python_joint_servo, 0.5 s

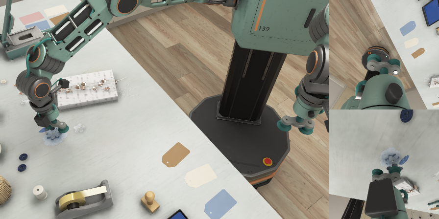R joints 115 38 -27 58 -23 -52 -22, 522 -663 795, 0 7 -100, -9 -99 -7, 0. L joints 137 -8 47 78 48 -55 -2, 553 -10 1013, 0 0 -100, 0 -100 0, 40. Torso joints 581. Camera 1004 -238 1554, -63 -11 -77, -19 98 2
right.servo_j([2.001, 0.669, -0.473, 1.012, -0.395, -0.910, -0.384])
right.gripper.move(0.000)
left.servo_j([2.384, -0.138, 0.812, 1.359, 0.845, -0.958, -0.029])
left.gripper.move(0.040)
torso.move(0.581)

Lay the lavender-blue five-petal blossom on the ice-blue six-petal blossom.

right.servo_j([1.897, 0.693, -0.409, 0.958, -0.393, -0.876, -0.381])
